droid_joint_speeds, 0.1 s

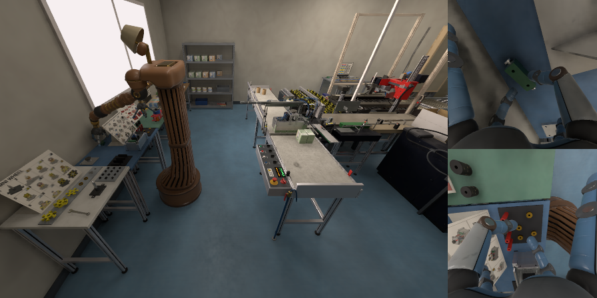R joints 82 92 -125 134 65 -64 -73, 410 -391 197, 0 1 -100, -65 76 0, 37, tips 0 -28 179, 144 0 160, 0 29 179, -144 0 160. L joints 2 67 -101 43 75 -64 72, 814 -13 49, 9 5 -99, -91 -41 -10, 40, tips 0 30 179, 146 0 158, 0 -30 179, -146 0 157. Torso joints 527. Base. Camera -602 1650 1101, -1 -82 -58, -100 1 0

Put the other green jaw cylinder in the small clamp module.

[0.00, 0.00, 0.00, 0.00, 0.00, 0.00, 0.00, 0.81, 0.000, 0.000, 0.000, 0.000, 0.000, 0.000, 0.000, 0.000, 0.000, 0.000, 0.000, 0.000, -0.13, -0.09, 0.06, -0.28, 0.01, 0.08, -0.14, 0.80, 0.000, 0.000, 0.000, 0.000, 0.000, 0.000, 0.000, 0.000, 0.000, 0.000, 0.000, 0.000, 0.000, 0.000, 0.000, 0.00]
